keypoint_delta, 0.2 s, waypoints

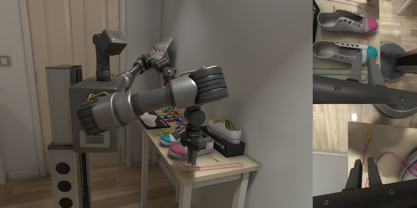R 173 456 785, 2 100 -3, -60 4 80, 12. L 100 292 1104, 10 81 -58, -99 1 -16, 12. Base. Camera 507, 1 25 97, 100 -4 0

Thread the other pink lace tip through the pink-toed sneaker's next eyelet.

R489500491492501503499499508 L500500501 B500500500
